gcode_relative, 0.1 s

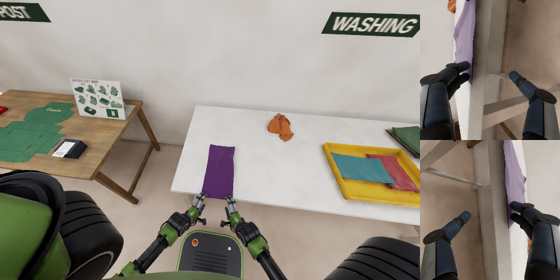R 338 -59 -25, 82 38 -44, 47 0 88, 70, tips 0 -44 146, 12 42 146, -12 45 146. L 335 81 -25, 82 -37 -43, -47 0 -88, 70, tips 0 43 146, 12 -43 147, -12 -44 147. Base. Head 8 52. Camera 104 10 861, 61 9 -79, 14 -99 0

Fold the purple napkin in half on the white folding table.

T1 G91 G1 X1.7 Y-0.3 Z1.8 A0.1 B-1.6 C0.0 S53.2
T1 M100 (thumb) 0.0 5.7 0.0
T1 M100 (index) 0.0 -5.6 0.0
T1 M100 (middle) 0.0 -4.7 0.1
T2 G91 G1 X2.6 Y0.0 Z2.4 A0.2 B-1.7 C0.2 S58.8
T2 M100 (thumb) 0.0 -5.7 0.0
T2 M100 (index) 0.0 5.6 0.0
